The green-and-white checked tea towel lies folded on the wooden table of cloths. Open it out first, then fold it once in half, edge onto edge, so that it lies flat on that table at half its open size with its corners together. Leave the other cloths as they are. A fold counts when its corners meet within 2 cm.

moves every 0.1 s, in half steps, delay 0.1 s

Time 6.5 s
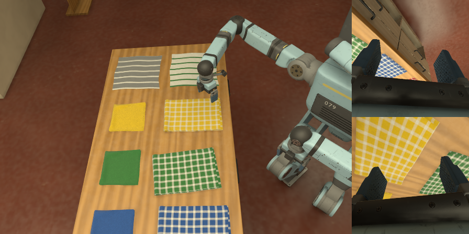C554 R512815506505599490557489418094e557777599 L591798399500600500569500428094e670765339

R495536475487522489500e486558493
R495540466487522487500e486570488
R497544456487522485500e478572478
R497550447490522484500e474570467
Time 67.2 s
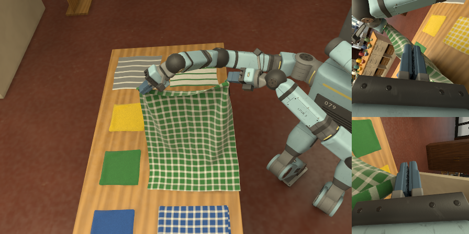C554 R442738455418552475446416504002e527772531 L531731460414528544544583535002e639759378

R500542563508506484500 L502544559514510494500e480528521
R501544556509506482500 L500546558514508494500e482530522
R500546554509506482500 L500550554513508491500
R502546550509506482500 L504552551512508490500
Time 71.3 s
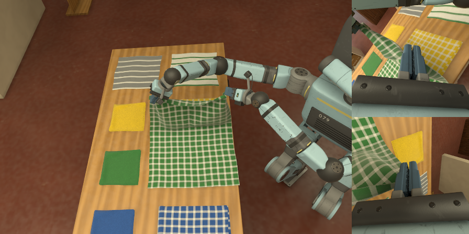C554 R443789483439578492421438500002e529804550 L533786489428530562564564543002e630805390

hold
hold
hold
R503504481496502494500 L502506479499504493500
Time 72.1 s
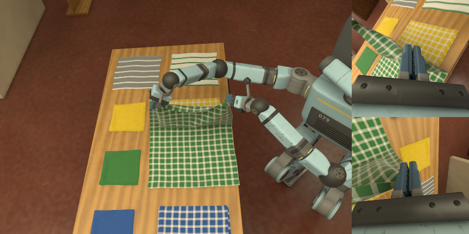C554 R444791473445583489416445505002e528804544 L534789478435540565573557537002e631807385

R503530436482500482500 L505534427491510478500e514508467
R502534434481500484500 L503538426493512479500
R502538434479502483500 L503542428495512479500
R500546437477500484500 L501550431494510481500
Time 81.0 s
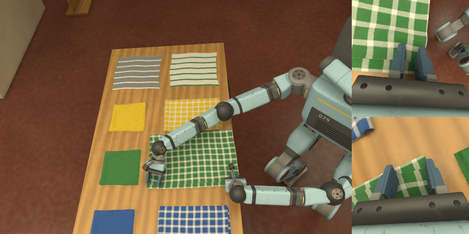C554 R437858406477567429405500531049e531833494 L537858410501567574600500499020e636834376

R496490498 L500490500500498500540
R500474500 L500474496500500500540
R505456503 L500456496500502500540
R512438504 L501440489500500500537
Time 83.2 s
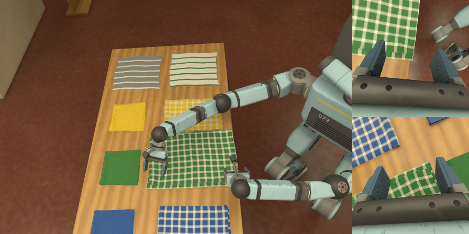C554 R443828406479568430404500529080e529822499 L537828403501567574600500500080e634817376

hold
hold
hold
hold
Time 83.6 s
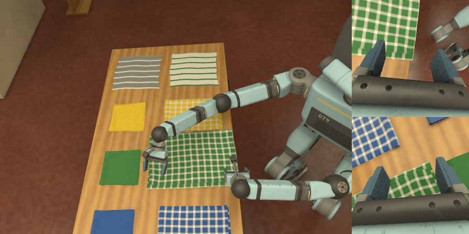C554 R443828406479568430404500529080e529822499 L537828403501567574600500500080e634817376

hold
hold
hold
hold
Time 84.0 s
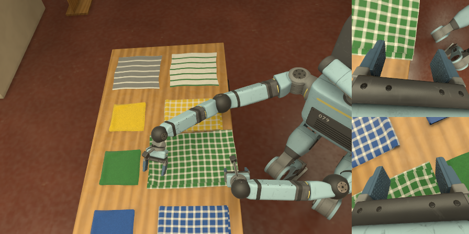C554 R443828406479568430404500529080e529822499 L537828403501567574600500500080e634817376

done
